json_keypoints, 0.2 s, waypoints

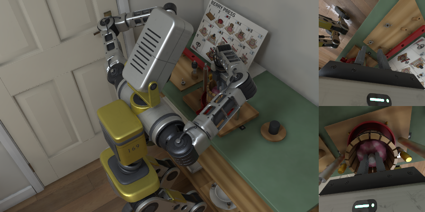R 461 83 125, -1 0 -100, -1 -100 0, 20. L 380 359 221, 0 0 -100, 87 50 0, 32. Base. Camera -283 -771 1198, 31 62 -72, 85 -52 -9
{"right": {"points": [462.2, 82.9, 245.3, 461.6, 102.5, 125.2, 461.3, 62.5, 125.3]}, "left": {"points": [379.6, 358.3, 341.3, 402.3, 371.8, 221.3, 356.8, 345.8, 221.2]}, "base": [0.0, 0.0, 0.000]}

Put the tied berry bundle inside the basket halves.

{"right": {"points": [462.2, 82.9, 237.3, 461.5, 92.6, 117.2, 461.3, 72.4, 117.3]}, "left": {"points": [379.3, 358.2, 341.4, 402.1, 371.7, 221.5, 356.5, 345.7, 221.4]}}
